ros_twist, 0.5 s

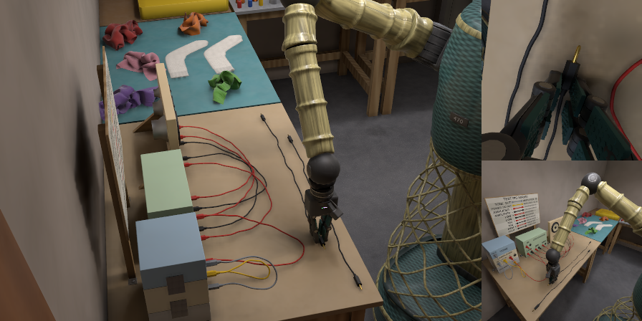R 661 -82 18, 0 0 -100, 91 -41 0, 13. Base. Camera 1555 804 1193, -47 -66 -59, -80 60 -3

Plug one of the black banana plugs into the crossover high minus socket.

twist: {linear: {x: 0.022, y: -0.065, z: 0.109}, angular: {x: 0.02, y: -0.02, z: -0.30}}
gripper: {position: 0.000}
cmd_vel: {linear: {x: 0.000, y: 0.000}, angular: {z: 0.000}}
